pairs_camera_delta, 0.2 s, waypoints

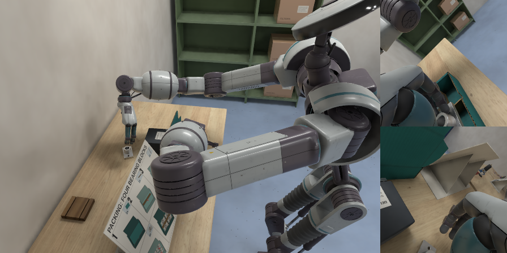R -300 47 1424, -18 81 55, 28 58 -76, 55, tips 21 20 153, 30 95 155, 5 95 155. L 12 121 1302, -17 75 63, -19 61 -77, 24, tips 22 -35 153, 30 -79 154, 6 -80 154. Base. Camera 1018, -1 -79 -61

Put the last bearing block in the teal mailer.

R: position x=-2 y=+5 z=+4 rotation rx=+0.0 ry=-0.4 rz=-0.4 grip=-1 thumb thumb_x=+0 thumb_y=+2 thumb_z=+0 index index_x=+0 index_y=-2 index_z=+0 middle middle_x=+0 middle_y=-2 middle_z=+0 | L: position x=+2 y=+0 z=+0 rotation rx=+0.0 ry=-0.2 rz=-0.1 grip=-15 thumb thumb_x=+0 thumb_y=-16 thumb_z=-4 index index_x=+0 index_y=+9 index_z=-2 middle middle_x=+1 middle_y=+9 middle_z=-3 | base forward=+0 left=+0 turn_left=+0.0
